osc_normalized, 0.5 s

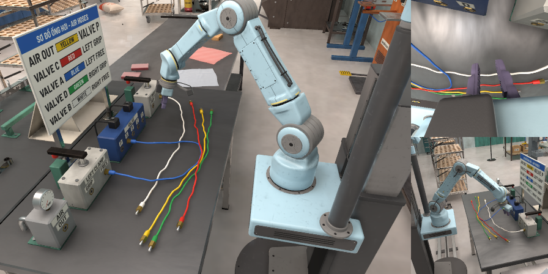R 575 -207 105, 24 9 -97, 37 -93 0, 27. Base. Camera 199 798 692, 16 -80 -58, -98 -20 0

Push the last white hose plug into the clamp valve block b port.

[-0.159, 0.708, -0.002, 0.002, -0.005, 0.520, 0.26, 0.000, 0.000, 0.000]
